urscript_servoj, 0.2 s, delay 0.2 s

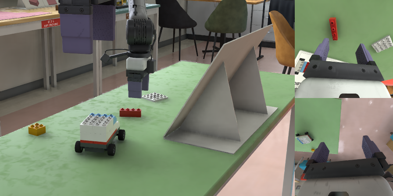R joints 27 61 -17 123 74 -114 41, 401 -382 1045, 0 0 -100, 0 -100 0, 94. L joints 63 60 -116 117 50 -56 -109, 319 305 773, 0 0 -100, 3 100 0, 76. Torso joints 393. Base. Camera 602 -986 1151, -19 94 -29, 98 20 2
servoj([0.4694, 1.0568, -0.3030, 2.1464, 1.2830, -1.9889, 0.7115]) # right
rq_move(0) # right
servoj([1.1044, 1.0546, -2.0248, 2.0478, 0.8649, -0.9751, -1.9006]) # left
rq_move(50) # left
set_torso([0.393])
set_base([0.000, 0.000, 0.0000])

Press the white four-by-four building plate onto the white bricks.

servoj([0.4705, 1.0565, -0.3040, 2.1458, 1.2821, -1.9897, 0.7112]) # right
servoj([1.0389, 1.1989, -1.9493, 1.9023, 0.9854, -0.8551, -1.6670]) # left
set_base([0.000, 0.000, 0.0001])
